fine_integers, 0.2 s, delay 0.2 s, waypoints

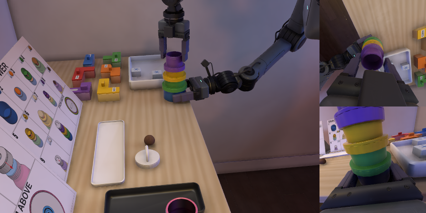R 479 -18 20, 86 51 -9, 51 -86 0, 81. L 477 -22 163, 0 0 -100, 100 -10 0, 70. Base. Camera 156 955 557, 31 -81 -50, -94 -35 -3
47930,-1781,2010,-20118,-5507,-18411,8144,47652,-2163,16300,-23289,-21075,24,6980,0,0,0

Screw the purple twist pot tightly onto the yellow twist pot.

47921,-1774,2007,-20121,-5496,-18455,7278,47708,-2173,16284,-23289,-21075,24,6580,-17,53,6
